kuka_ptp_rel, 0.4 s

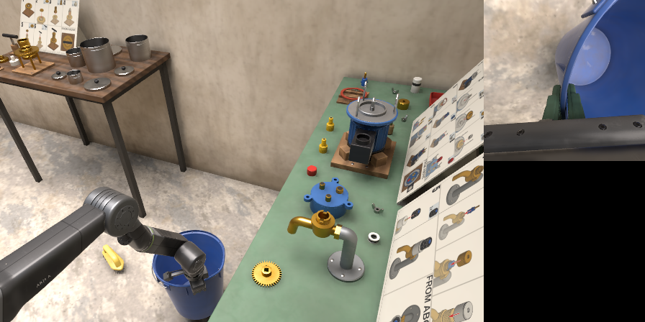R joints -12 106 37 15 31 25, 668 99 281, 8 16 -98, 42 89 18, 8. Torso joints 320. Base. Camera 258 -601 1459, 55 56 -61, 68 -73 -6

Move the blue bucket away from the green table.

PTP_REL {A1 -5.11, A2 -4.59, A3 11.74, A4 10.52, A5 -8.73, A6 -5.92}
GRIP(0.9)
